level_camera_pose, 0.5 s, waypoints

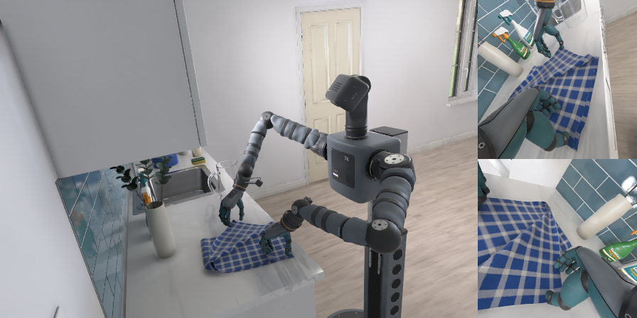R -99 641 1066, 0 100 -1, -76 -1 -64, 48, tips 15 16 124, 21 78 125, 4 78 125, -12 79 121, -28 81 109. L 60 653 859, 0 100 0, 84 0 -55, 47, tips 15 -16 124, 21 -78 125, 4 -78 125, -13 -78 121, -28 -80 109. Camera 673, -4 32 95, 99 13 0
R475660517500600499424499436048t500500500i500500500m500500500r500500500l500500500 L515663465500600500584500445047t500500500i500500500m500500500r500500500l500500500

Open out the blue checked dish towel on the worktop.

R475660517500600499423499436048i500499500 L515664465500600500584500445048r500501500l499501501
